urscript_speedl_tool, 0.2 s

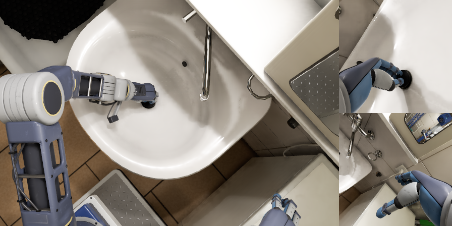R 152 616 -99, 0 100 0, 76 0 65, 81, tips 13 -10 103, 18 89 104, 3 90 105, -11 90 102. L -71 1125 200, 5 100 0, -99 5 -10, 3, tips 12 -31 103, 20 -48 105, 5 -45 104, -9 -36 47. Camera 1861, 0 99 14, 100 0 0

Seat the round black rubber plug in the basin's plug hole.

speedl(in_tool([0.000, 0.000, 0.000, 0.00, 0.00, 0.00]), a=5) # right
rq_move(0) # right
set_thumb([0.000, 0.000, 0.000]) # right
set_index([0.000, 0.000, 0.000]) # right
set_middle([0.000, 0.000, 0.000]) # right
set_ring([0.000, 0.000, 0.000]) # right
speedl(in_tool([-0.001, 0.000, -0.007, 0.00, 0.00, 0.00]), a=5) # left
rq_move(244) # left
set_thumb([-0.001, 0.041, 0.012]) # left
set_index([0.005, -0.040, 0.013]) # left
set_middle([0.000, -0.012, 0.005]) # left
set_ring([0.000, 0.000, 0.000]) # left
